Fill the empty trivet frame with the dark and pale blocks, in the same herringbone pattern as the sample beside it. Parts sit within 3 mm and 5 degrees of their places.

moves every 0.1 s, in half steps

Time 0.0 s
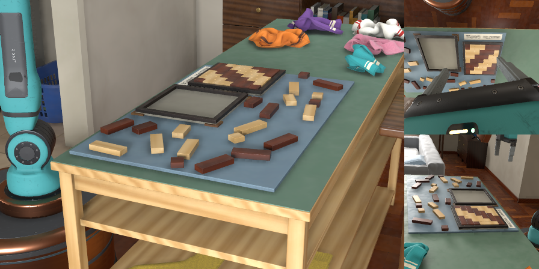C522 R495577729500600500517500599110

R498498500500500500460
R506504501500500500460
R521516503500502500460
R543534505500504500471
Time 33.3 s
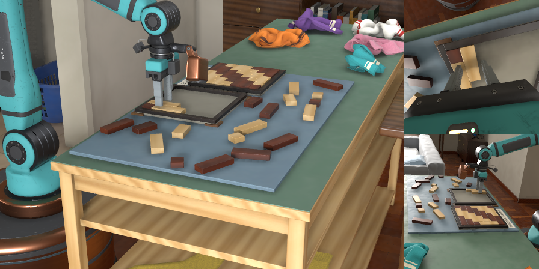C522 R473645666500600500540500592045

R507470501500504500500
R524462505500512500500
R548464510500522500500
R575470514500532500500
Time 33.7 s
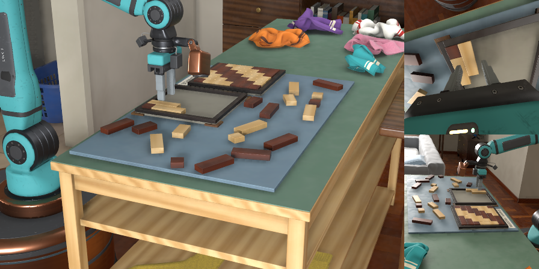C522 R476640667500600500544500590045

R597480517500540500500
R617488518500544500500
R629496521500544500500
R634498522500544500500
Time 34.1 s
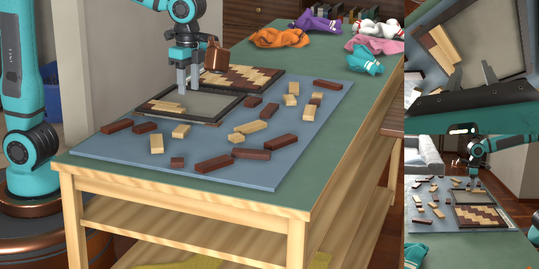C522 R490638669500600500561500579045

R635498524499544498500
R635498523499544499500
R635498525500544497500
R635498523501544498500
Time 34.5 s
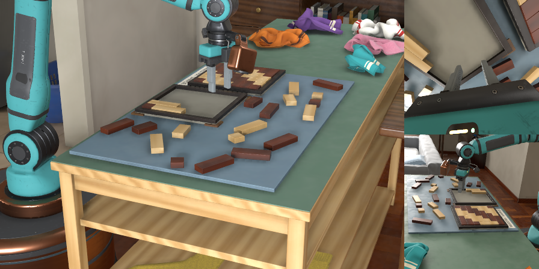C522 R515638673500600499580501560045

R636498522501544498500
R636498523500544500500
R635500522500544500500
R634502522500544500500
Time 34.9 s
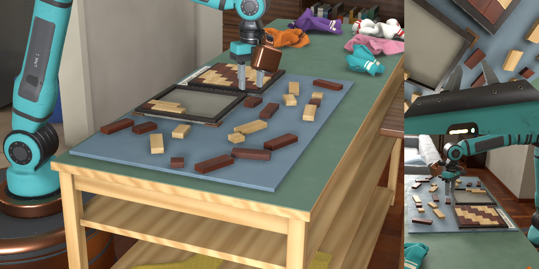C522 R536638676499600500592501539045

R628506522501544498500
R616512520501544498500
R595516517501542498500
R573522514500534500500
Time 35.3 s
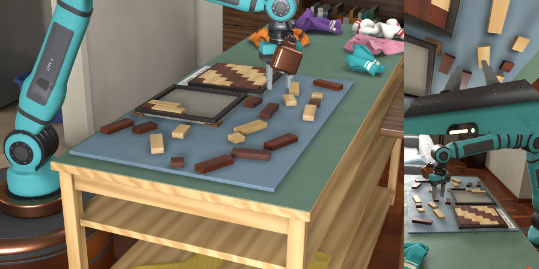C522 R555640679500600500599500516045

R547520510500524500500
R526512505
R510504501500506498500
hold
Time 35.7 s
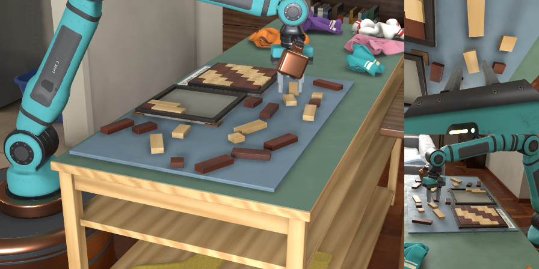C522 R562643680499600500600501506045

hold
R498498500
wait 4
R498510500
R498522500
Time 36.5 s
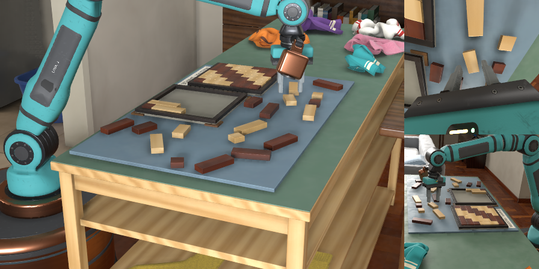C522 R562643680500600500600500505045

R498530500
R498526500
R498516500
R498508500
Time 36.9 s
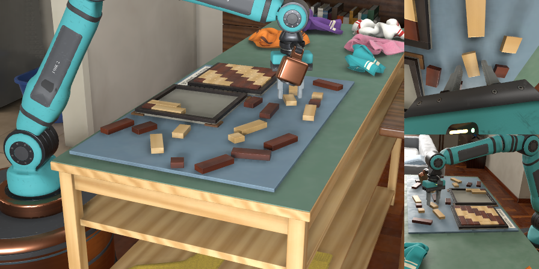C522 R562647680500600500600500505045

hold
hold
hold
hold
R498496502500500500460
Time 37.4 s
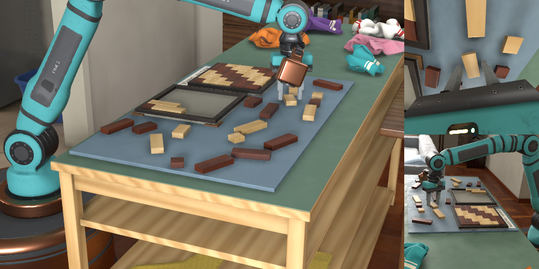C522 R562648680500600500600500505045

R498496502500500500460
R498496502500500500465
R498498500
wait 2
R498484500
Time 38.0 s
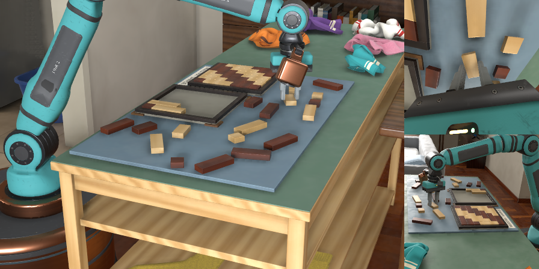C522 R562648680500600500600500505029

R496468500500498500500
R480452499500490500500
R458446498500480500500
R426450497500468500500
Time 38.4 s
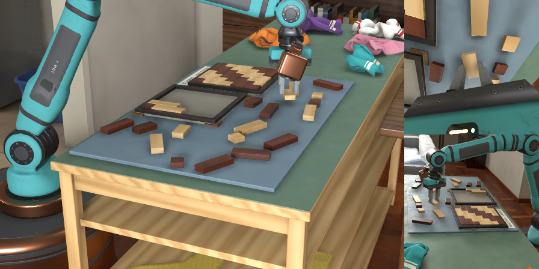C522 R560643680500600500600500509029

R398458495500460500500
R372474493500454500500
R357486492500452500500
R347494493500450500500
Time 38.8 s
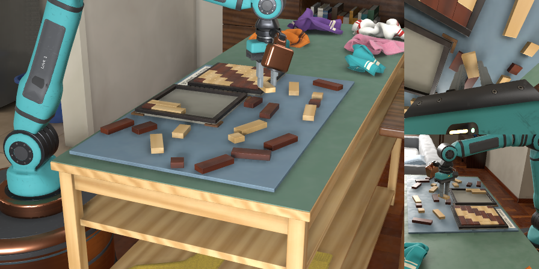C522 R542638679500600500595500532029

R344496492500450500500
R342496491500450500500
R341496492500450500500
R342498493499452502500
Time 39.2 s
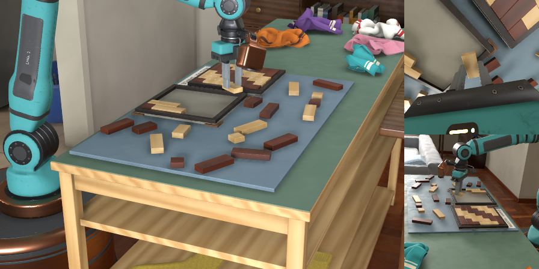C522 R521638678500600500584499554029

R343498492499452502500
R343500493499450502500
R345502493500450500500
R356504492500450500500
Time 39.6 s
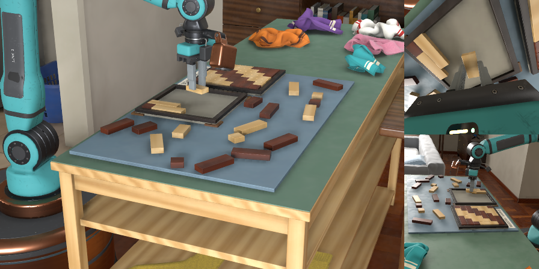C522 R493638676500600500564500577029

R374508493500452500500
R402514495498458501500
R429516496498466501500
R456512499
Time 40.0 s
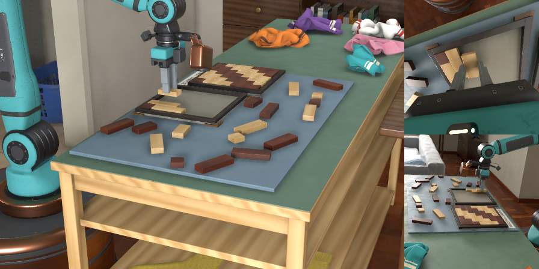C522 R477639675500600500546500589029

R478506500500490500500
hold
hold
hold
hold
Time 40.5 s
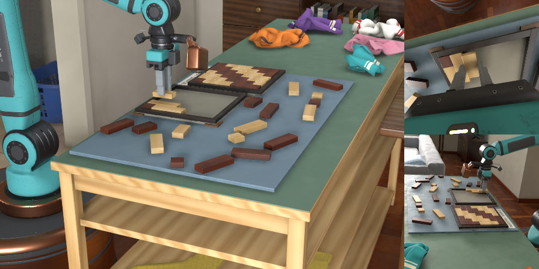C522 R473641675500600500540500592029

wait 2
R500504500
R500512500
R500520500
R499522498
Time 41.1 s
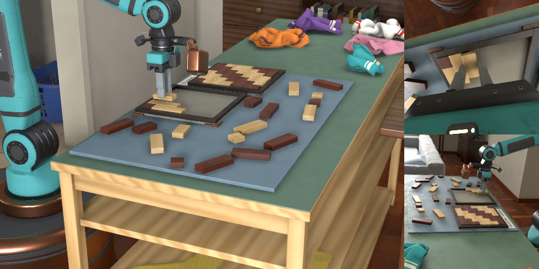C522 R473643675500600500540500592029

R495518498
R489510496
R488504497
hold
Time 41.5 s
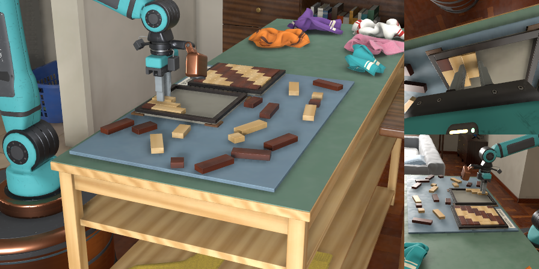C522 R473645674501600500540500592029

hold
R496498502
R498498501
hold
hold
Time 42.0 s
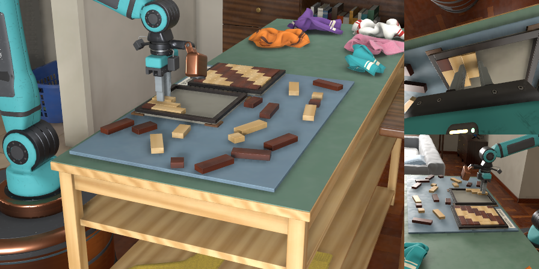C522 R473645674501600500540500592029

R498498501501500502516
hold
hold
hold
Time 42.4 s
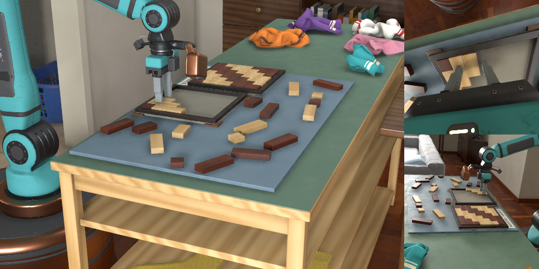C522 R473645674500600500540500592045

R500492500
R498480501
R510470502
R526462504499498498500
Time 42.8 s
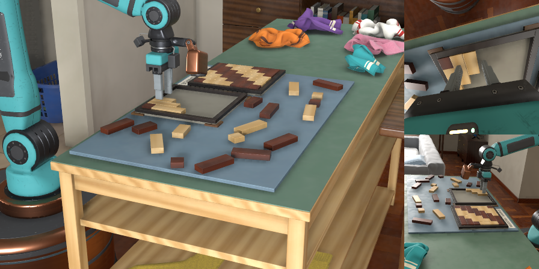C522 R473642674500600500540500592045

R553466507500496500500
R584472512
R609480516500496500500
R631488517500496500500
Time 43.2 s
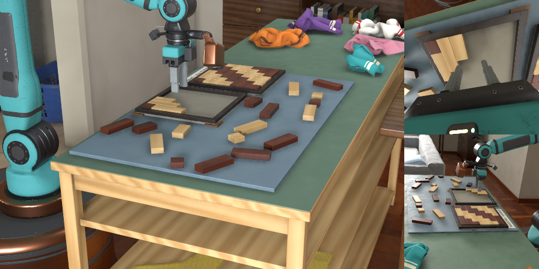C522 R486638676500600500538500592045

R642494519499494498500
R646496520
R648498521499494498500
R649498519
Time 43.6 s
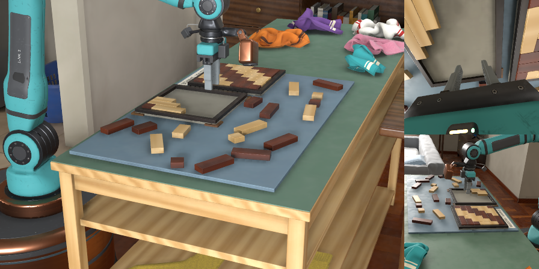C522 R510638679500600500535500594045

R651498519500494500500
R651500520
R651498521502496499500
R650498521501496497500
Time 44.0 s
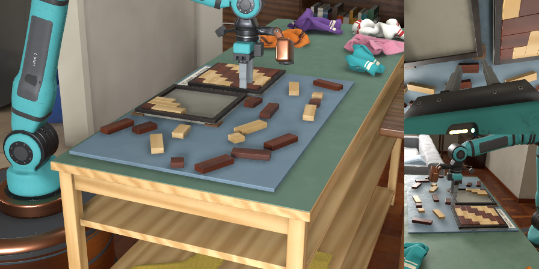C522 R534638682499600500533500594045

R649498520501494497500
R649498520
R650500519500494500500
R650502520
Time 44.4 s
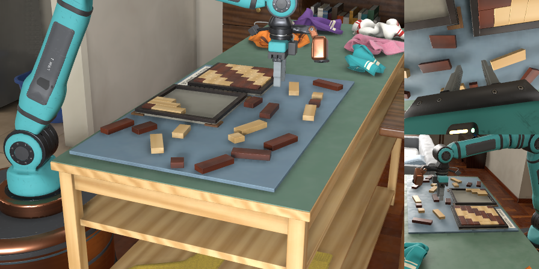C522 R557638685499600500530500595045

R643508519499494498500
R629512516
R607518514499496498500
R580520510
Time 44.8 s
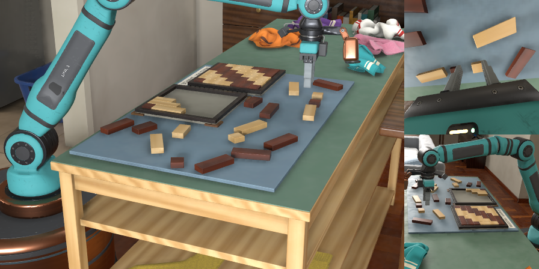C522 R578640687500600500528501596045

R552520508502498499500
R526512505
R509504502
hold
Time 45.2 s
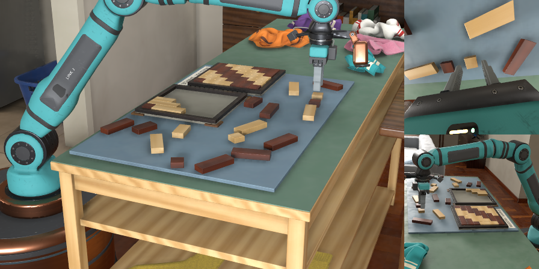C522 R583643688500600500527500596045

hold
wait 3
R498510499
R499522498
R499530498
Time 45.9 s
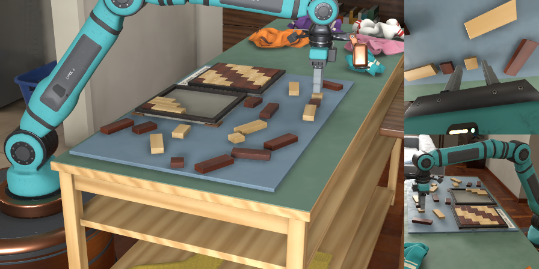C522 R583645688500600500527500596045

R500526500
R498516501
hold
hold
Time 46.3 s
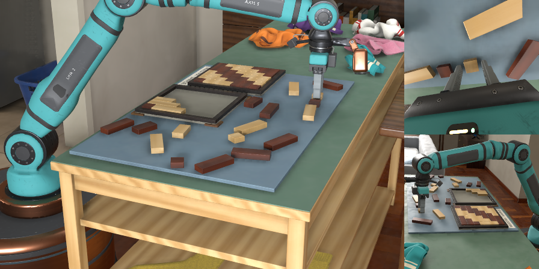C522 R583648688500600500527500596045

hold
hold
R498498501500500500460
R498498501500500500460
R498498501500500500460
